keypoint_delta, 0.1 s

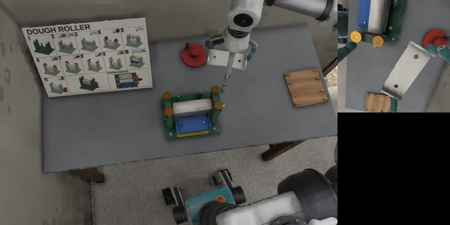R 189 936 475, 1 100 -2, 19 2 98, 152, tips 0 -91 199, 68 38 199, -67 39 199. Base. Camera 1179, 0 95 31, 100 0 0

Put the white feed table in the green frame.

R436470466533499511470501486t500500500i476497502m524496502 B500500500
